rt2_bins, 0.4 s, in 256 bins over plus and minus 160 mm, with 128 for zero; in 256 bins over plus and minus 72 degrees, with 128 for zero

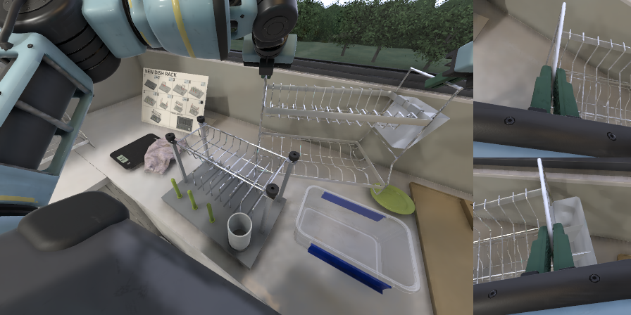R 769 -224 1219, 73 21 -65, 27 -96 0, 5. L 654 181 1220, 72 20 -66, 27 -96 0, 5. Base. Head 26 43. Camera 173 37 1353, 65 33 -68, 45 -90 0

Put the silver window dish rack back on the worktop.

0 122 130 128 127 128 121 255 144 135 128 128 129 120 255 128 128 128 128 128
